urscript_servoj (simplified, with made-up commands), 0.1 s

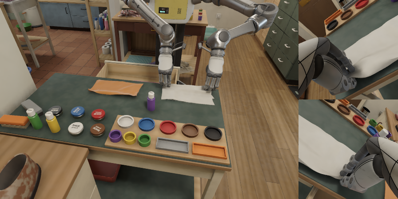R joints 100 25 -109 77 -112 49 -88, 693 36 824, 1 5 -100, 100 -2 0, 0, tips 16 37 135, 25 52 135, 7 52 136, -11 51 131. L joints 60 61 -75 110 39 -59 76, 691 234 829, 0 -5 -100, -100 2 0, 14, tips 16 -35 134, 25 -66 136, 6 -66 135, -12 -66 131. Torso joints 651. Base. Camera 1506 62 1376, -77 -11 -63, -15 99 0
right: servoj([1.7511, 0.4324, -1.9064, 1.3444, -1.9630, 0.8510, -1.5325])
right: rq_move(255)
right: set_thumb([0.016, 0.037, 0.135])
right: set_index([0.025, 0.052, 0.135])
right: set_middle([0.007, 0.052, 0.136])
right: set_ring([-0.011, 0.051, 0.131])
left: servoj([1.0476, 1.0673, -1.3086, 1.9166, 0.6879, -1.0296, 1.3331])
left: rq_move(220)
left: set_thumb([0.016, -0.035, 0.134])
left: set_index([0.025, -0.066, 0.136])
left: set_middle([0.006, -0.066, 0.135])
left: set_ring([-0.012, -0.066, 0.131])
set_torso([0.651])
set_base([0.000, 0.000, 0.0000])

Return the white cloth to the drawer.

right: set_thumb([0.018, 0.051, 0.131])
right: set_index([0.023, 0.046, 0.132])
right: set_middle([0.007, 0.048, 0.133])
left: servoj([1.0661, 1.0724, -1.3005, 1.9194, 0.7156, -1.0398, 1.3200])
left: rq_move(211)
left: set_thumb([0.016, -0.033, 0.134])
left: set_index([0.025, -0.068, 0.135])
left: set_middle([0.006, -0.068, 0.135])
left: set_ring([-0.012, -0.068, 0.131])
